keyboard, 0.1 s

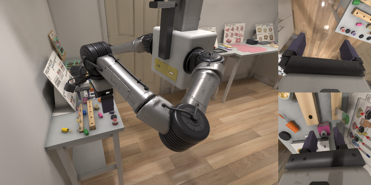R -367 547 818, 5 99 -12, -93 0 -38, 46. L -131 316 442, 0 100 0, -47 0 88, 94. Base. Camera 601, 0 53 85, 100 0 0

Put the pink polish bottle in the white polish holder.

R> f5
